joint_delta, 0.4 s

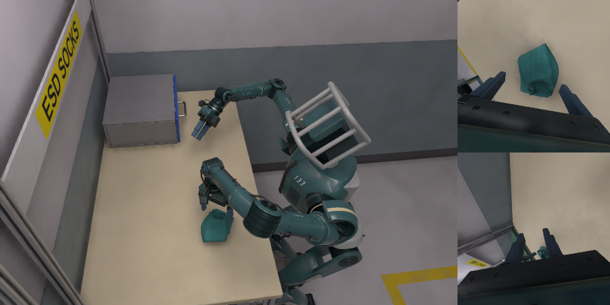R joints 94 85 -79 116 -69 50 -107, 476 -278 988, 58 58 -58, -41 -41 -82, 37. L joints 126 15 -117 97 124 -85 119, 410 70 918, -7 21 -98, 77 -61 -18, 110. Torso joints 254. Base. Camera 459 807 1993, -8 -70 -71, -100 8 3

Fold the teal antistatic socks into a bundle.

L506559479559487601644500 B500500500
